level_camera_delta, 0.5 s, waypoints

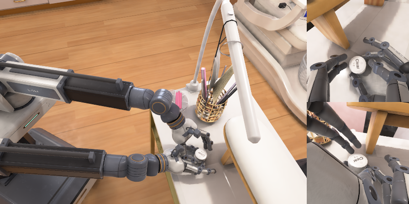R 169 746 307, 89 35 29, 36 -17 -92, 59, tips 0 -29 145, 12 71 147, -12 22 147. L 170 722 308, 58 70 -40, -68 16 -71, 50, tips 0 34 145, 12 -33 146, -12 -33 147. Camera 766, 0 80 59, 100 0 0

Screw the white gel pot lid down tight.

R500500500500500500485t500510497i500500500m500485495 L500500500500500500484t500491500i500508500m500505500
